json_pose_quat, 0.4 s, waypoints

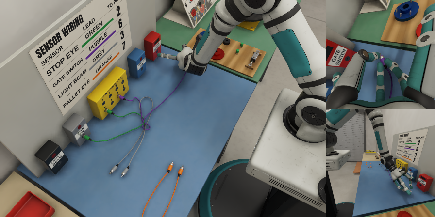R 596 -227 58, 48 -64 -60, -49 37 -79, 17, tips 0 -16 147, 113 -36 129, 11 13 147, -11 13 147, -113 -37 129. Base. Camera 207 618 958, 30 -49 -82, -86 -51 -1
{"arm": {"position": [0.596, -0.227, 0.058], "rotation": [0.105, -0.351, 0.821, -0.437], "gripper": 0.017, "thumb": [0.000, -0.016, 0.147], "index": [0.113, -0.036, 0.129], "middle": [0.011, 0.013, 0.147], "ring": [-0.011, 0.013, 0.147], "little": [-0.113, -0.037, 0.129]}, "base": [0.000, 0.000, 0.000]}

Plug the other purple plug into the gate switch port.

{"arm": {"position": [0.630, -0.210, 0.063], "rotation": [0.160, -0.518, 0.731, -0.414], "gripper": 0.019, "index": [0.113, -0.037, 0.129], "middle": [-0.017, 0.009, 0.133], "ring": [0.017, 0.009, 0.133], "little": [-0.112, -0.036, 0.129]}}
